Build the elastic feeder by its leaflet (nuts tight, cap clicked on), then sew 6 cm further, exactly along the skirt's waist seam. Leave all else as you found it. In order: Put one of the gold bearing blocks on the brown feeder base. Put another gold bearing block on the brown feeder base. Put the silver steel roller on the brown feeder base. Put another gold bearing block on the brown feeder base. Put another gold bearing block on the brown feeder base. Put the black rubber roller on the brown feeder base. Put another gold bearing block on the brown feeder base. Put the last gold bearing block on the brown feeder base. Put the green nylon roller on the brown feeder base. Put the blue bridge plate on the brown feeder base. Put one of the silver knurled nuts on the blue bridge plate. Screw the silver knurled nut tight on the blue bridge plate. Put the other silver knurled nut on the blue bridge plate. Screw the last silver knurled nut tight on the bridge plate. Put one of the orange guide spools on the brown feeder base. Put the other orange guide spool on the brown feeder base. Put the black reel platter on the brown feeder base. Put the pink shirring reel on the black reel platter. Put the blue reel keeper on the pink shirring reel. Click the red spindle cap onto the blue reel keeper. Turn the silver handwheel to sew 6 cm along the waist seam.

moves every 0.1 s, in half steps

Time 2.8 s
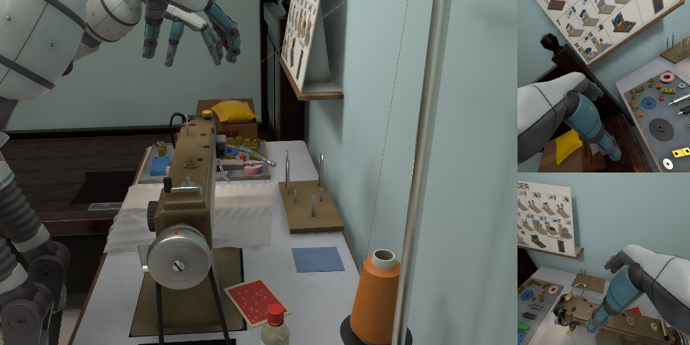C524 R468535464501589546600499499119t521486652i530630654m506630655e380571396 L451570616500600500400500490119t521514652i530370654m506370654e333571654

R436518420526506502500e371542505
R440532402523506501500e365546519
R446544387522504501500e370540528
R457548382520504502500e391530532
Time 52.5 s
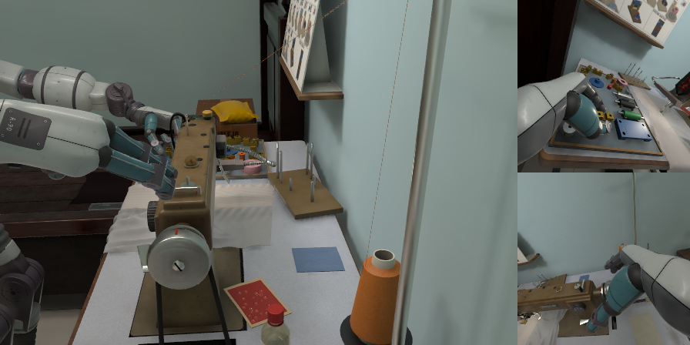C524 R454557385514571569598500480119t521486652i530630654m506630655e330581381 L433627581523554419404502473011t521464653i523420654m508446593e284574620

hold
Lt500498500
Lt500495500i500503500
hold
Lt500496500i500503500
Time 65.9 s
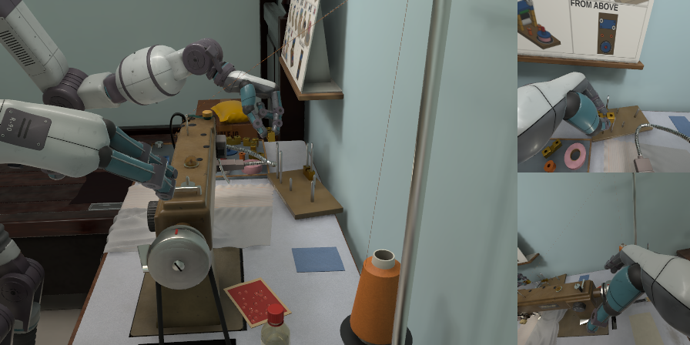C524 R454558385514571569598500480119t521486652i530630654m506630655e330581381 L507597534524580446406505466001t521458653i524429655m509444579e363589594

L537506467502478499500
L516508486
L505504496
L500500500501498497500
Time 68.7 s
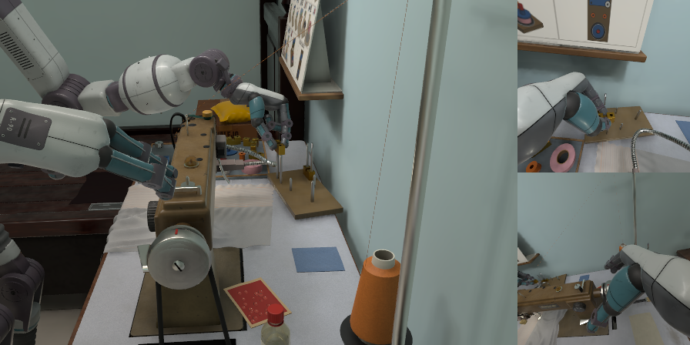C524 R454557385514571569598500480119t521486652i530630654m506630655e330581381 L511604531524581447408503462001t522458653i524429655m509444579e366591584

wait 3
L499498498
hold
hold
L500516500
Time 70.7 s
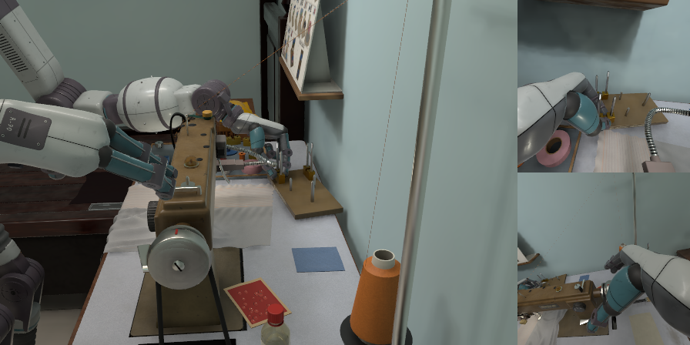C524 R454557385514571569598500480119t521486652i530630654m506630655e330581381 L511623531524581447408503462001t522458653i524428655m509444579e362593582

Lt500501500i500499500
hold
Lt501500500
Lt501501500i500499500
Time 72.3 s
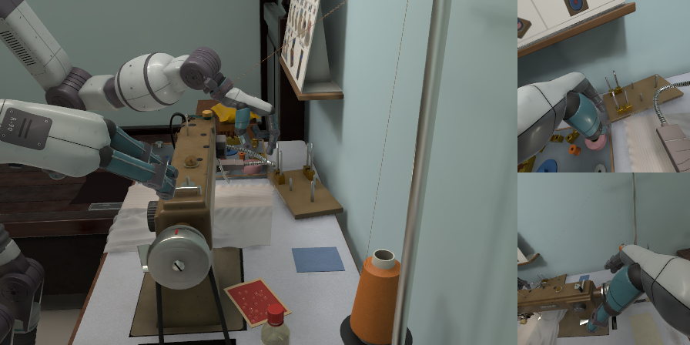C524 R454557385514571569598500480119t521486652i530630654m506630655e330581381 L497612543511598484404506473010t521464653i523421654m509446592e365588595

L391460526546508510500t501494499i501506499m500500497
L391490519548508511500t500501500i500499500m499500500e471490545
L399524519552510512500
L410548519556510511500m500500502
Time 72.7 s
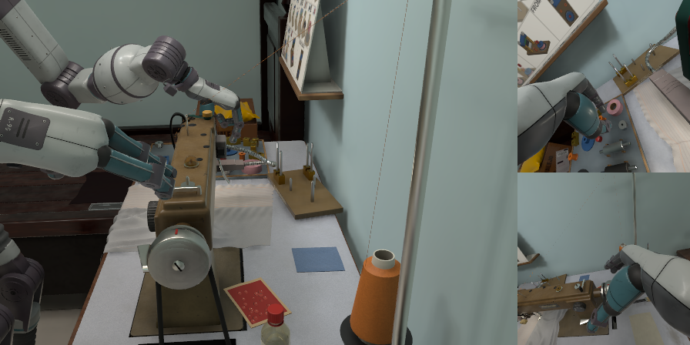C524 R454557385514571569598500480119t521486652i530630654m506630655e330581381 L474608550506598520402509482010t521464653i523421654m508446592e358585605

L430560519552508510500
L460552520542506505500
L484538516527504504500
hold
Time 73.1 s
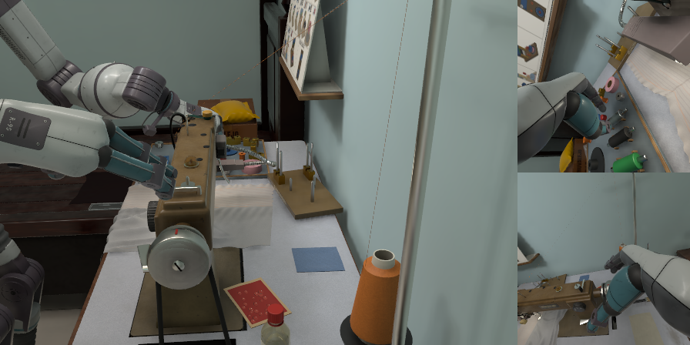C524 R454557385514571569598500480119t521486652i530630654m506630655e330581381 L464619555504588548401510489012t521465653i523420654m509446593e355585607

L501504502
hold
hold
hold
L501516502
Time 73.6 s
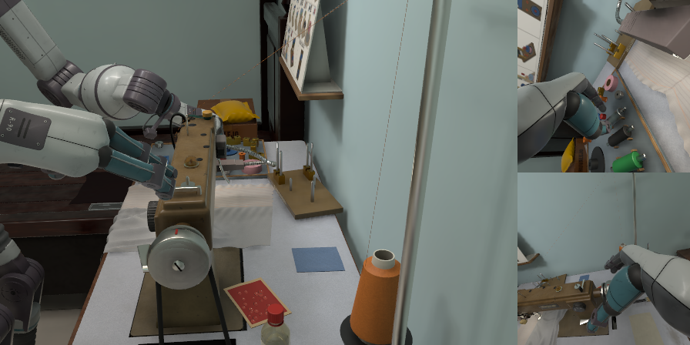C524 R454557385514571569598500480119t521486652i530630654m506630655e330581381 L464619555503587549401509489012t521465653i523420654m509446593e355585607

L501532502e497500503
L499536503
L499530504
L499520504
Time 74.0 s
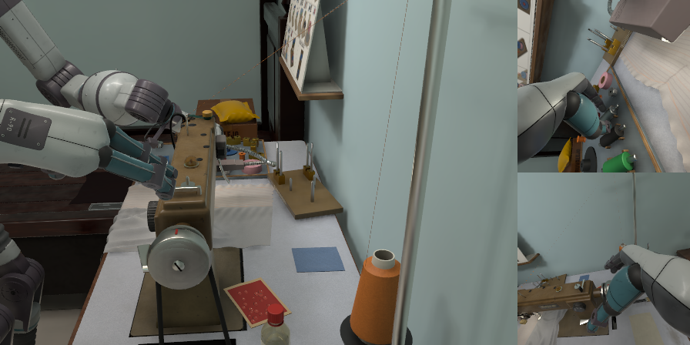C524 R454557385514571569598500480119t521486652i530630654m506630655e330581381 L464626556503587549401509489010t521463653i523420654m509446593e354586608

L498508501500502500500
L498504501t501503501
Lt501501501
Lt501497501i500503501
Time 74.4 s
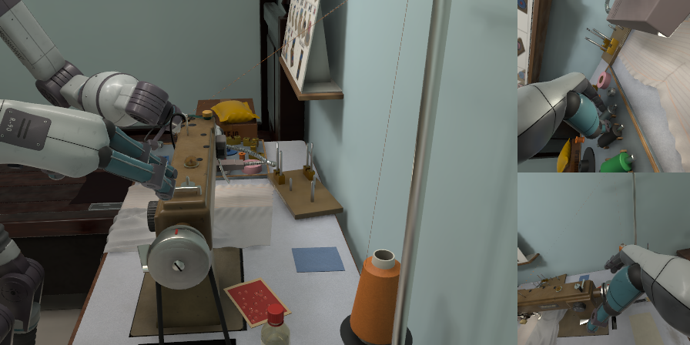C524 R454558385514571569598500480119t521486652i530630654m506630655e330581381 L464627556503587549401509490009t520462653i523420654m509446593e354586608

hold
Lt501496500i500505500
Lt501500500i500503499
Lt502493498i502510497m500500499
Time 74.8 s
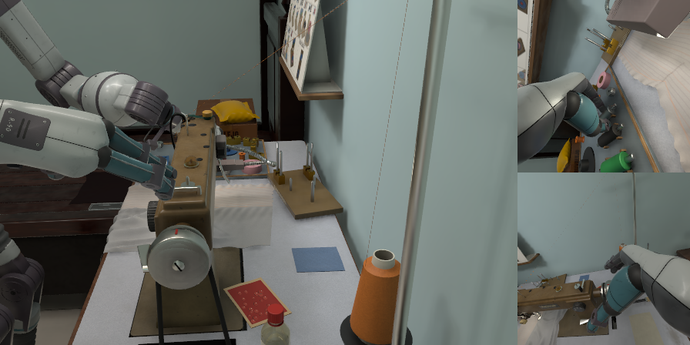C524 R454558385514571569598500480119t521486652i530630654m506630655e330581381 L464626556503587549401509490007t520461653i523421655m509446593e354586608

Lt503485495i503516495m500500496
Lt503479493i503521493
Lm500500496
L500500500m500500496
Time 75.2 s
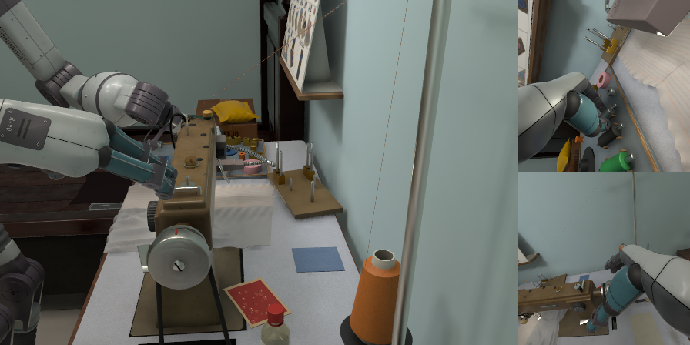C524 R454557385514571569598500480119t521486652i530630654m506630655e330581381 L464627556503587549401509490004t520458652i523423655m509446588e354586608

L498488501m500500496
L496470501500504500500t503484496i503518495m500500496
L489448497500512500500t503491498i502512497m500500496
L482432496500520500500t502492498i501509498m500500496
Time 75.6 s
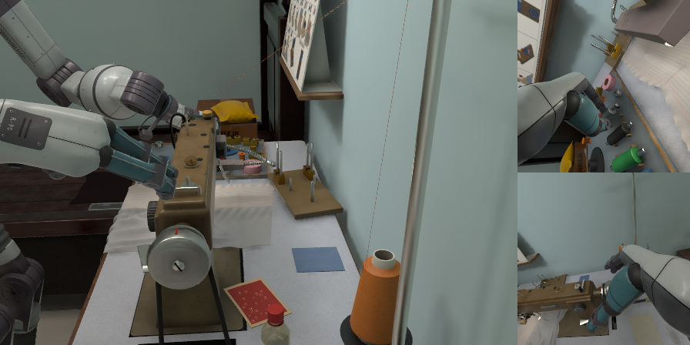C524 R454557385514571569598500480119t521486652i530630654m506630655e330581381 L463619556507587549401509496005t521460653i524423655m509446583e354584610

L482422491500530500500t502490497i501510497m500500496e503466554
L492418490500538500500t502488496i502512496m500499497e511456564
L520426489500544500500t501486496i502514496e523448562
L547440489499550503500t502484495i503515495
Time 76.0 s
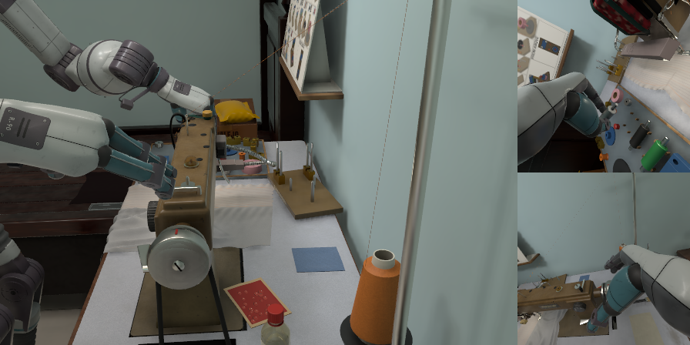C524 R454557385514571569598500480119t521486652i530630654m506630655e330581381 L464602553521587545404510526005t521460653i524424655m509445579e356575623

L578448482499556503500t502482494i503517494
L597454476498560501500t503480494i503519494
L604454465497562499500
L602456458496562501500
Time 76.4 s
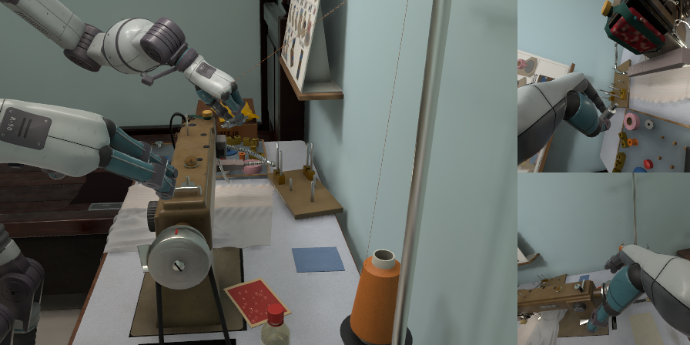C524 R454557385514571569598500480119t521486652i530630654m506630655e330581381 L485592546538587533425508565004t521459653i524423655m509445579e369563631

L599460448496560501500i503519493
L597464443496558499500
L587480446496552499500
L579496457496542501500
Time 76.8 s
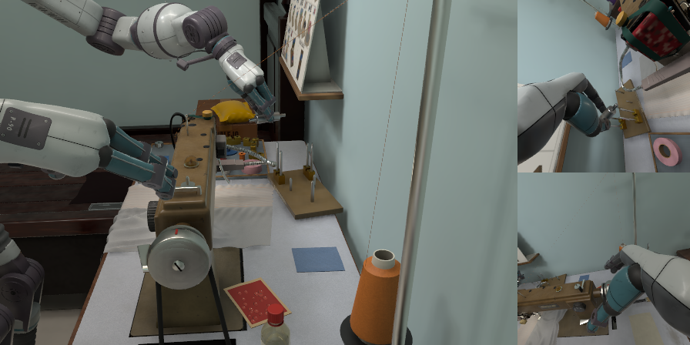C524 R454558385514571569598500480119t521486652i530630654m506630655e330581381 L505587534547587515456508590004t521459653i524424655m509445579e388551629

L562518471496532501500
L549534484496522499500
L536554494497512499500
L527564504499506498500
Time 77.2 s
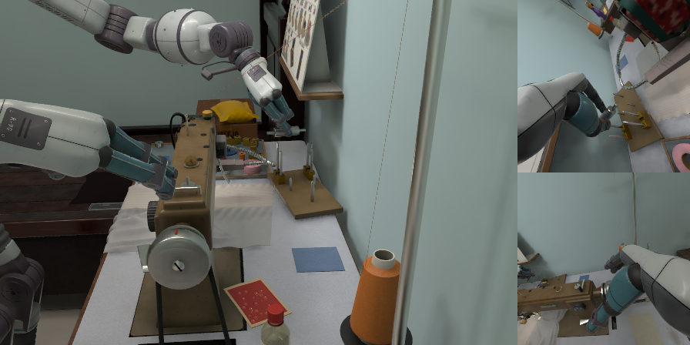C524 R454558385514571569598500480119t521486652i530630654m506630655e330581381 L515596530548587507469509595004t521459653i524424655m509445579e396549624

L519564506
L515558506
L512558504
L508556506
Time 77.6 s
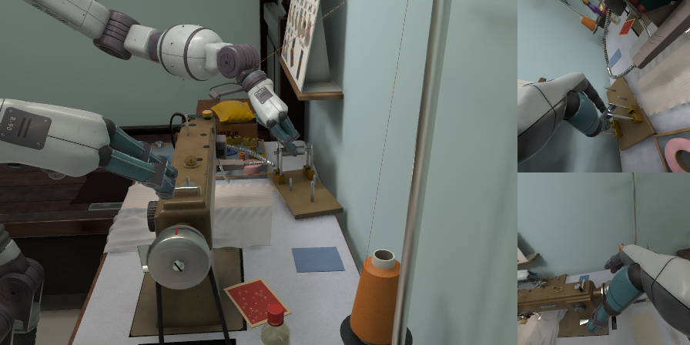C524 R454557385514571569598500480119t521486652i530630654m506630655e330581381 L518609532548587507470509595004t521459653i524424655m509445579e396552620

L505552503500500500500
L505544503
L503526501
hold
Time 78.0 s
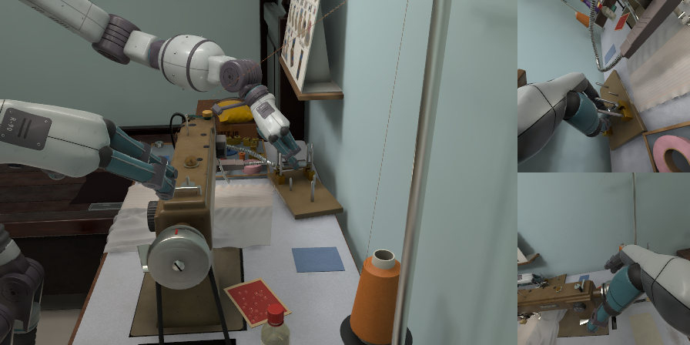C524 R454557385514571569598500480119t521486652i530630654m506630655e330581381 L519617532548587507470509595004t521459653i524424655m509445579e396555617

hold
hold
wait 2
L501502502
L503506503499496498500
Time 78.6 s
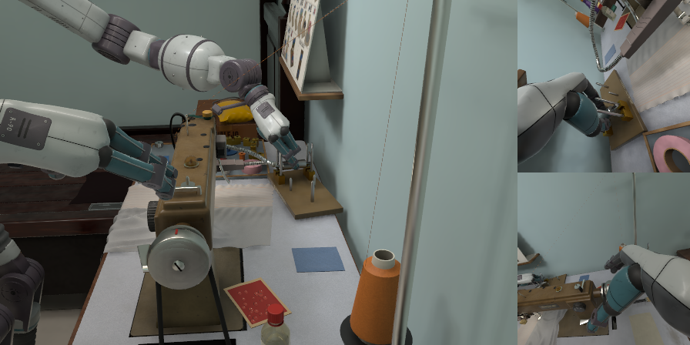C524 R454557385514571569598500480119t521486652i530630654m506630655e330581382 L519617532548587507470509595004t521459653i524424655m509445579e396555617

L503510503
L501510502
L503508501
L500510500
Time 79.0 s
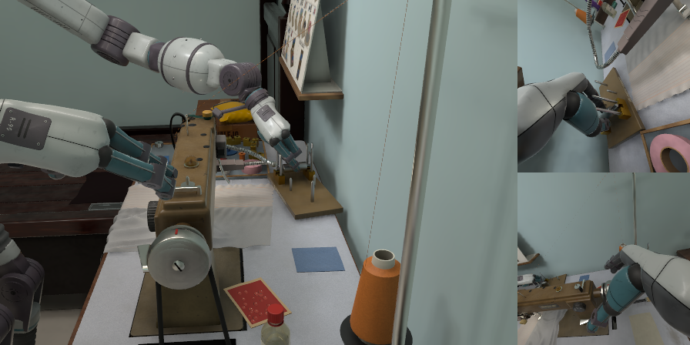C524 R454557385514571569598500480119t521486652i530630654m506630655e330581382 L520619533549587507468510594004t521459653i524424655m509445579e395556617

L499510498
L500510500
L501510502
L499512503
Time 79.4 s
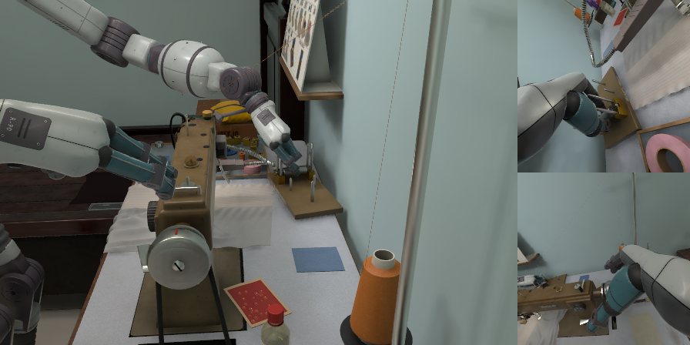C524 R454557385514571569598500480119t521486652i530630654m506630655e330581382 L520622533549587507468510594004t521459653i524424655m509445579e395557616

L498508501
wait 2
L500504500t503485496i502514496
Lt501495499i501505499
Lt500501500i500499500
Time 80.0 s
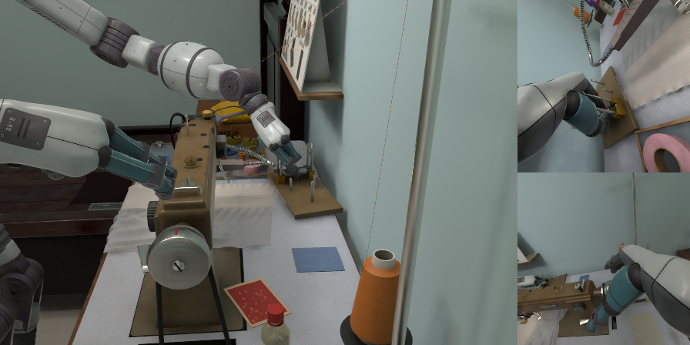C524 R454557385514571569598500480119t521486652i530630654m506630655e329581382 L520623533549587507468510594006t520460653i524423655m509445579e395557616

hold
hold
Lt501501500i500500499
Lt501503500i500498500
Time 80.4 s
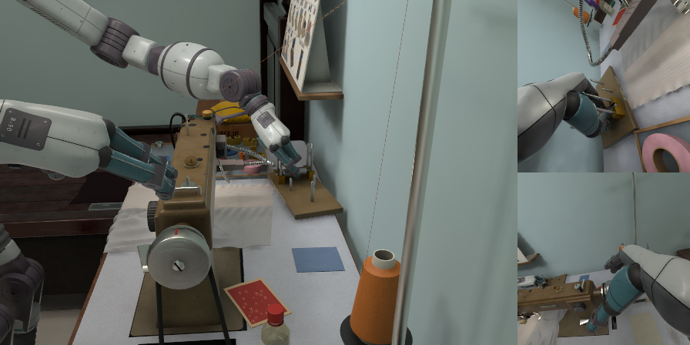C524 R454558385514571569598500480119t521486652i530630654m506630655e330581382 L520623533549587507468510594009t520462653i524421655m509445579e395557616

Lt501504500i500496500
Li499496500
Lt500502500i499499500m500501504
L500496500500498500500m500501508
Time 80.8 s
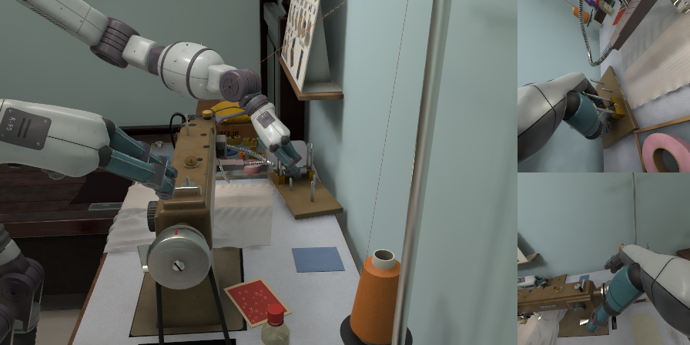C524 R454557385514571569598500480119t521486652i530630654m506630655e330581382 L520623533549587507468510594013t521465653i523418655m509445581e395557616

L501482502501496497500m500502509
L500466506503494497500t501501500m500502505
L497450516504488492500m500501504
L492440526505482490500t501502500i500498500m500500503
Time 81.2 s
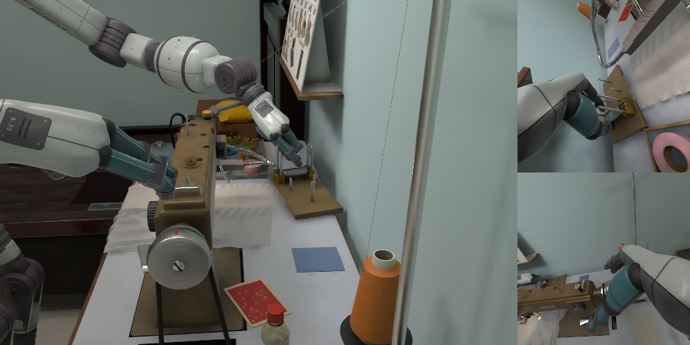C524 R454557385514571569598500480119t521486652i530630654m506630655e330581382 L519614535552585513462509592013t521466653i523418655m509448589e393557618

L481434544506478487500t500505500i499495500
L475434557510476486500t500508500i499492500m500499502
L463458561510476486500t500510500i499490500
L454486559512474485500t500509500i499492500m500499502
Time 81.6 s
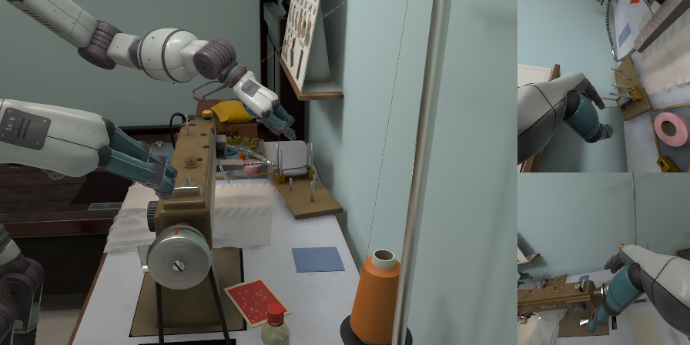C524 R454557385514571569598500480119t521486652i530630654m506630655e329581382 L513603548556578527447508584028t521475653i522408655m509447592e382560625

L441520557516468484500
L432542556518466484500
L432560554518468484500
L439564550516472486500
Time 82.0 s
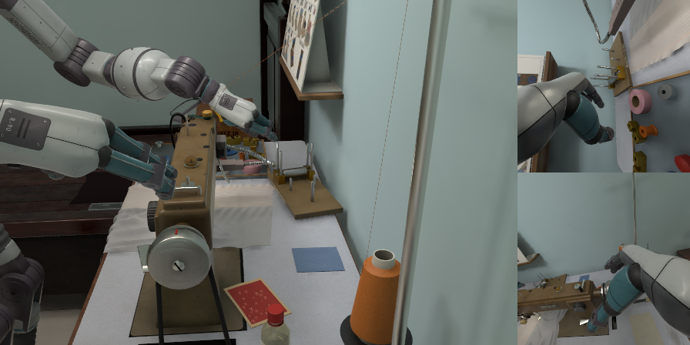C524 R454557385514571569598500480119t521486652i530630654m506630655e329581382 L499611562555568549430507571033t521479653i521405655m509446593e363572623

L456560538512480492500e438540478
L474544523509488495500e463524485
L489524512e484514489
L497510503e494506494
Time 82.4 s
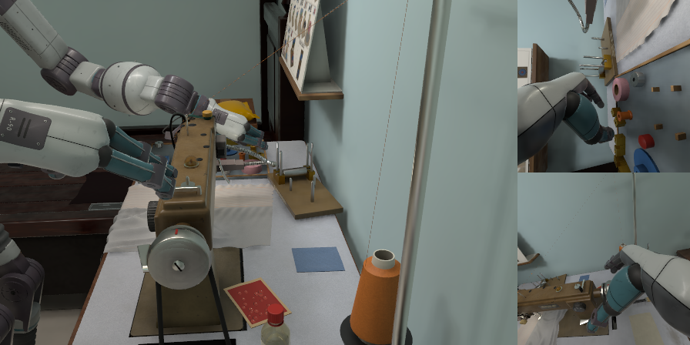C524 R454557385514571569598500480119t521486652i530630654m506630655e330581381 L494618567554563556425506565033t521479653i521405655m509446593e354578620

L500504500502498499500e499502498
Le501500497
hold
L500502500
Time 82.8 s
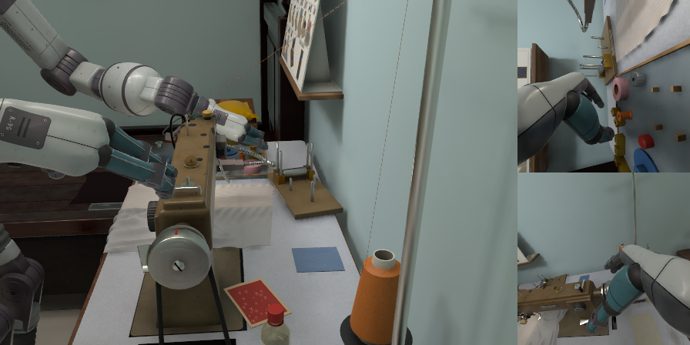C524 R454557385514571569598500480119t521486652i530630654m506630655e330581381 L494619567553563557424506565033t521479653i521405655m509446593e354578620

L501516504
L504528507
L506532506
L506530504
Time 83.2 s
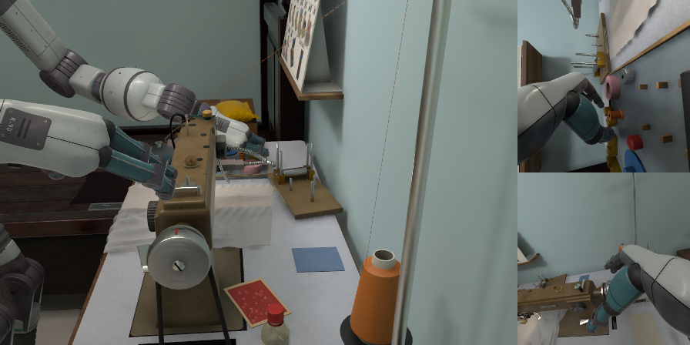C524 R454557385514571569598500480119t521486652i530630654m506630655e330581382 L495625568553563557424506565033t521479653i521405655m509446593e353579619

L503518503
hold
hold
Lt500496500i500503500
Lt500493500i501506500
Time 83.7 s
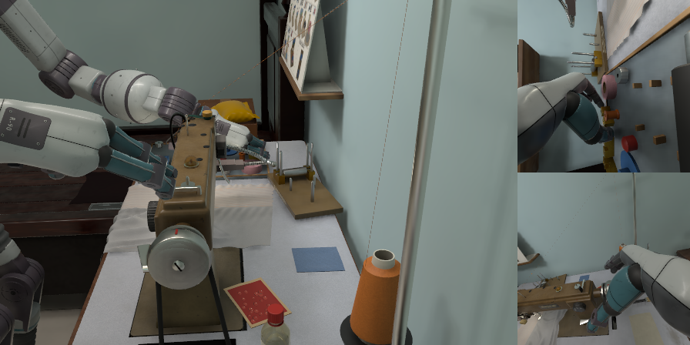C524 R454557385514571569598500480119t521486652i530630654m506630655e330581381 L496626568553563557424506565032t521479653i521406655m509446593e353580618

hold
Lt500496500i501506500
Lt500499500i500503500
Lt501493499i501509499m500500497
Lt501487497i502514497m500501496
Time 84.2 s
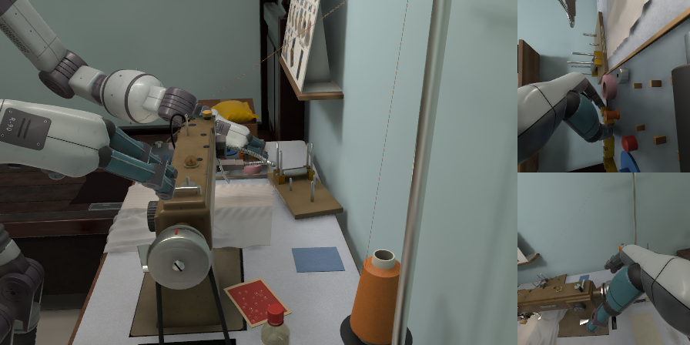C524 R454557385514571569598500480119t521486652i530630654m506630655e330581381 L496626568553563557424506565024t521473653i522411655m509446591e353580618

Lt501485497i502515496m500501496
Lt501484497i502517496m500500496
Li502516497m500500496
Lm500500496
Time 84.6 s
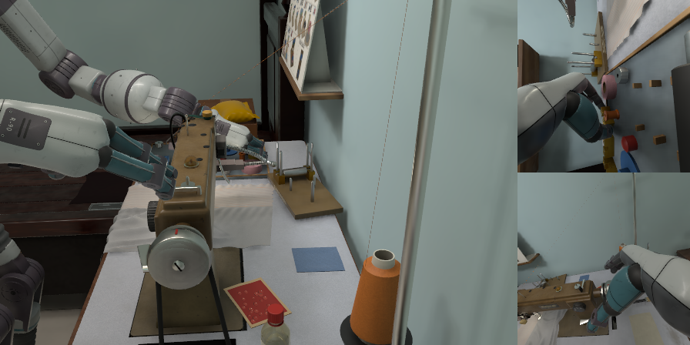C524 R454557385514571569598500480119t521486652i530630654m506630655e330581382 L496626568553563557424506565023t521473653i522412655m509446586e353580618

Lm500500496
hold
L500496500m500500496
L500480500
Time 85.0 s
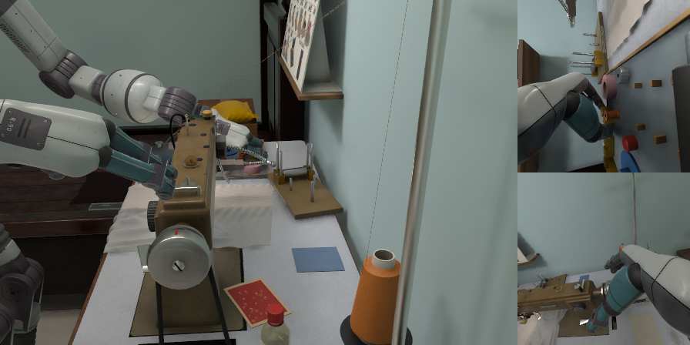C524 R454558385514571569598500480119t521486652i530630654m506630655e330581382 L495625568553563557424506565023t521473653i522412655m509446581e353580618

L505460496500504500500
L521446480500516500500t501483497m500498498
L537436465498528501500
L556426452498538501500
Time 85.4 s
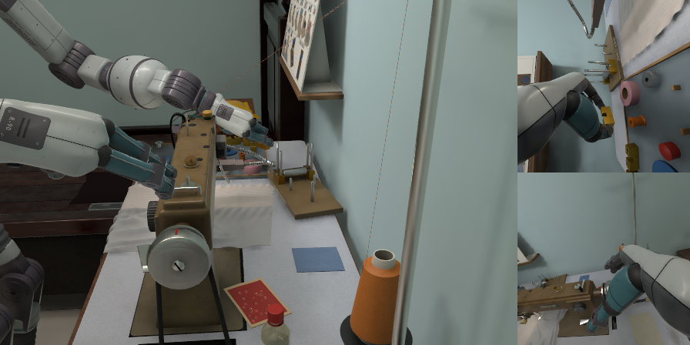C524 R454557385514571569598500480119t521486652i530630654m506630655e330581381 L501613562561563548435506575024t521473653i522412655m509445579e359574623

L570420439500544500500
L578430430500544500500
L580448425498542501500
L577462422496536501500
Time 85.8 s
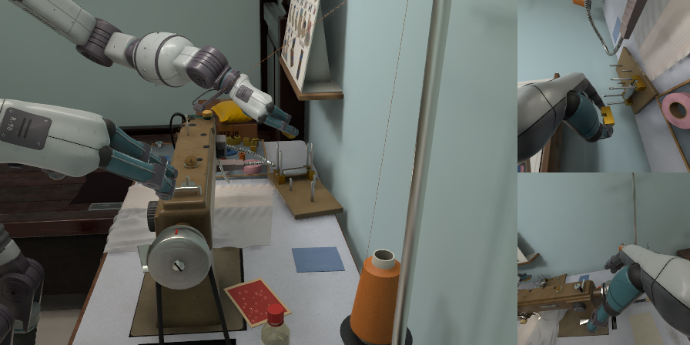C524 R454558385514571569598500480119t521486652i530630654m506630655e330581381 L519600546573562528461506592024t521473653i522412655m509444579e380559628

L573472427496532501500
L553488444498524501500
L534500468498514501500
L514506485
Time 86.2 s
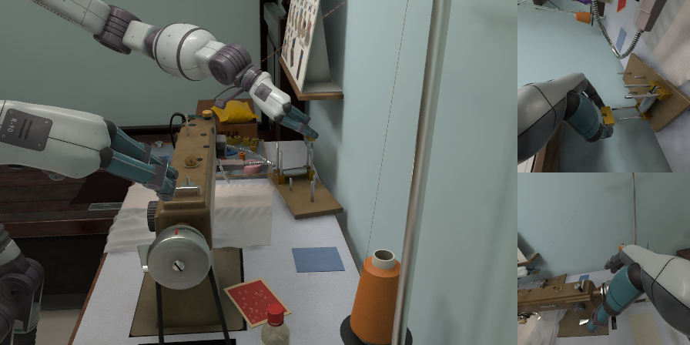C524 R454558385514571569598500480119t521486652i530630654m506630655e330581381 L529598535576563517474506596024t521473653i522412655m509444579e396549624

hold
L500498500500502500500
hold
hold
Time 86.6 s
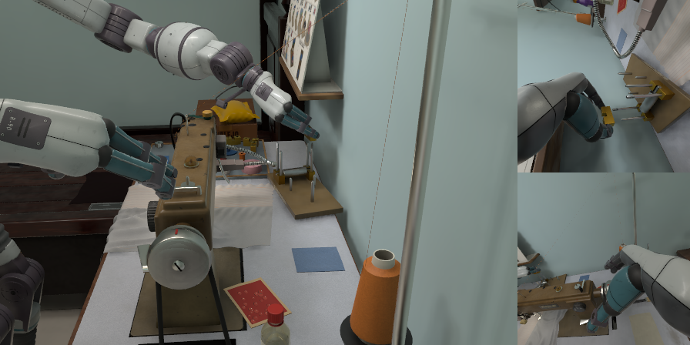C524 R454557385514571569598500480119t521486652i530630654m506630655e330581381 L529598535576563516475506597024t521473653i522412655m509444579e397548624

hold
hold
L498502501
L497506499
L499508498
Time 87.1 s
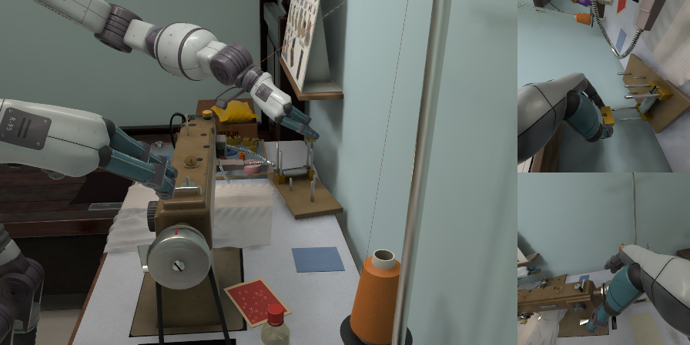C524 R454557385514571569598500480119t521486652i530630654m506630655e330581381 L529599535576563516475506597024t521473653i522412655m509444579e397548624

L500508500
L500508500
L498510501
L498510501
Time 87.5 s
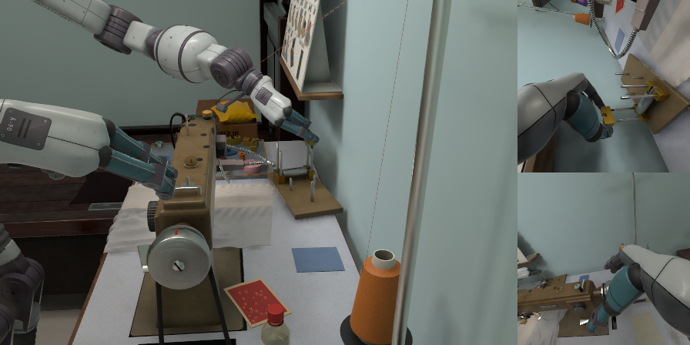C524 R454557385514571569598500480119t521486652i530630654m506630655e330581381 L529601535576563516475506597024t521473653i522412655m509444579e396549623

L500508500
L500510500
L500510500
L500510500
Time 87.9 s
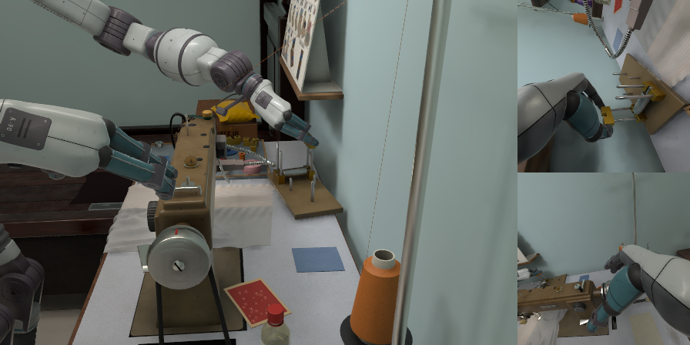C524 R454558385514571569598500480119t521486652i530630654m506630655e330581381 L529603535576563516475506597024t521473653i522412655m509444579e396550623

L498508501
L498508501
hold
hold
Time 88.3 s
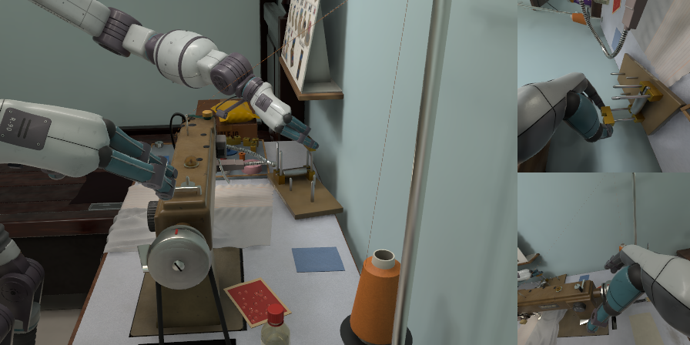C524 R454557385514571569598500480119t521486652i530630654m506630655e330581381 L529604535576563516475506597024t521472653i522412655m509444579e396551622

hold
L500518500
L500536500
L498552501
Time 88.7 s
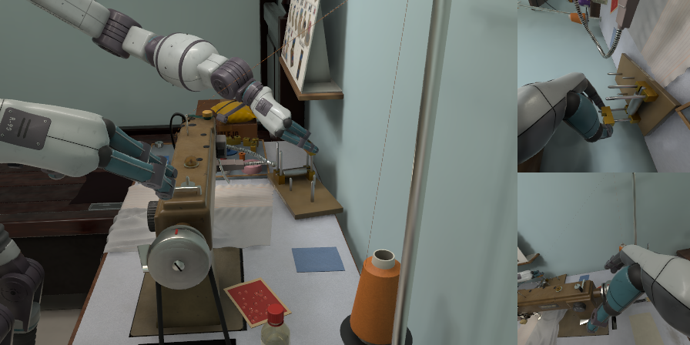C524 R454558385514571569598500480119t521486652i530630654m506630655e329581382 L529608535576563516475506597024t521472653i522412655m509444579e396552621

L497554499
L499544498
L497528499
L498514501
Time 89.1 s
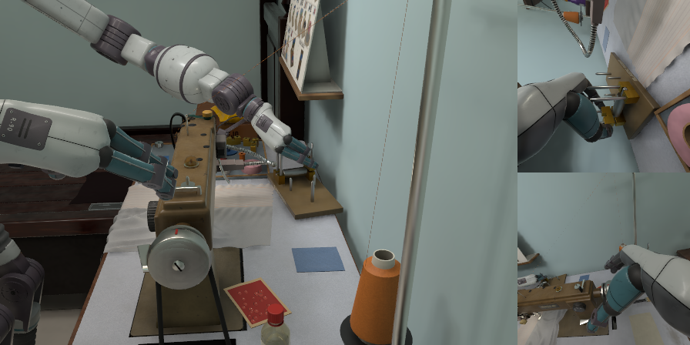C524 R454557385514571569598500480119t521486652i530630654m506630655e330581381 L529618535576563516475506597024t521472653i522412655m509444579e395556618

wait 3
Lt501492499i501508499
Lt501500500i500500501
Lt500501500i500499500
hold
Lt500501500i500500499
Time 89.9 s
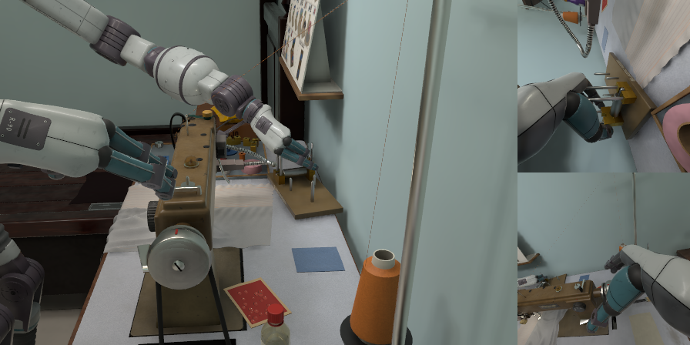C524 R454558385514571569598500480119t521486652i530630654m506630655e329581382 L529618535576563516475506597027t521475653i522410655m509444579e395556618

Li500499500
L500500500t500505500i499495500m500500501
Lt500507500i499493500m500501506
Lt501505500i500495500m500502509
Lm500501509
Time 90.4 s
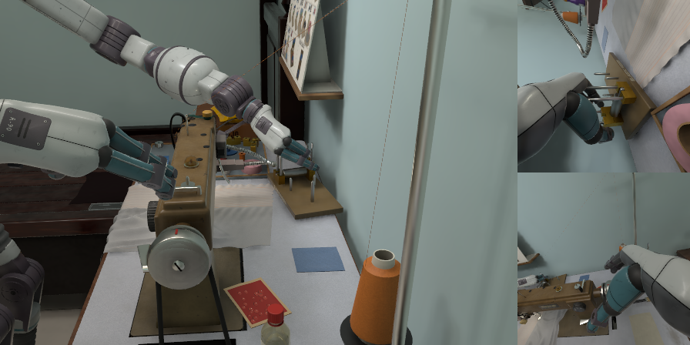C524 R454557385514571569598500480119t521486652i530630654m506630655e330581382 L529618535576563516475506597035t521480653i521403655m509446584e395556618

Lm499500507
Li500501500m499499505
L498494501499498504500
L496484499499494509500
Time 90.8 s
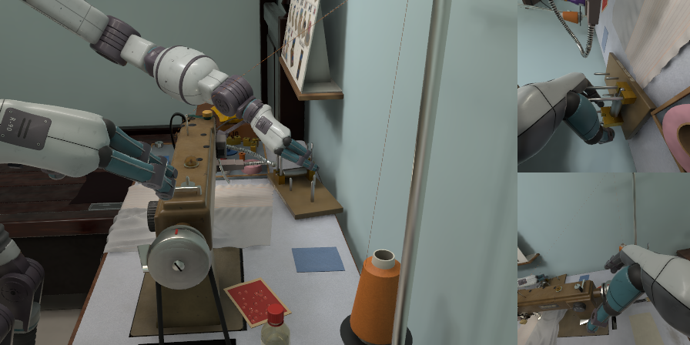C524 R454558385514571569598500480119t521486652i530630654m506630655e330581381 L528618535575564516474506596036t522481653i522404655m508446592e395556618

L487476498494484519500t500499500i500500499
L473476494488470533500
L465478497482462542500
L467484502477460544500
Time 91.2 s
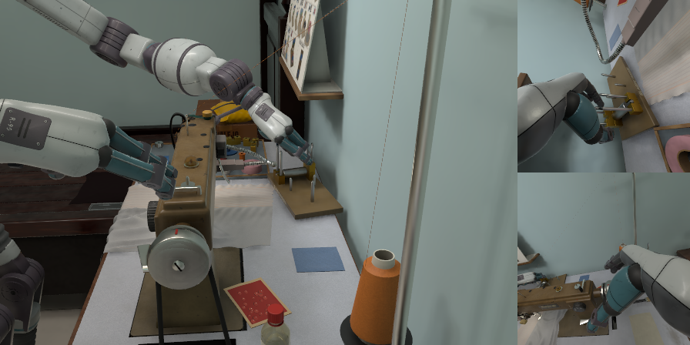C524 R454557385514571569598500480119t521486652i530630654m506630655e330581382 L523614535556580522455507589035t522480653i522404654m508445592e394557616

L469494521472458543500t500497500i500503500
L471498545470458542500t500493500i500507501
L471502571468460538500t500490500i501510501
L475504590468464532500t500489500i501511500e469486546
